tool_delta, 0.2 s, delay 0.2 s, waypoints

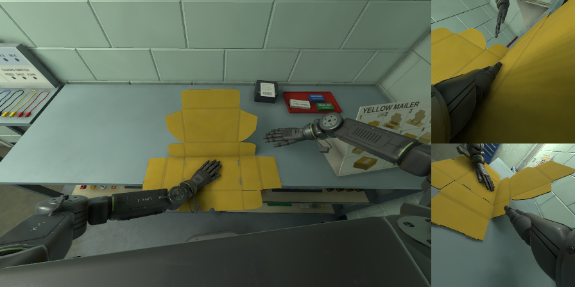R 291 591 375, -7 100 3, -96 -7 28, 25, tips 47 87 62, 23 120 81, 4 129 86, -15 122 82, -33 103 72. L -28 706 272, 29 90 33, -60 44 -67, 25, tips 47 -87 63, 22 -121 81, 4 -129 85, -15 -122 82, -33 -103 71. Base. Head -7 56. Camera 1460, 0 83 55, 100 0 0

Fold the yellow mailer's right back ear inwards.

R515494503499501501499t500500500m499500500r500499501l500500500 L500508510495500500485t501501502i500508508m501511511r501511510l500501500 B500500500
